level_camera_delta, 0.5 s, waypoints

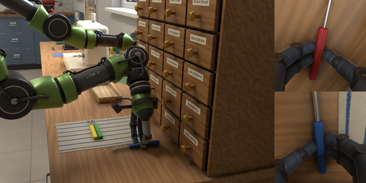R 16 410 787, 0 100 0, -34 0 94, 10, tips 0 -14 145, 12 13 147, -12 13 147. L 80 407 1343, 11 99 9, 76 -14 63, 12, tips 0 12 146, 12 -15 147, -12 -18 147. Base. Camera 426, 0 31 95, 100 -1 0

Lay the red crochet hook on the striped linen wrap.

R500485500500500500490t500510496i500491497m500491497 L500485499500500500488t500488494i500509496m500509497
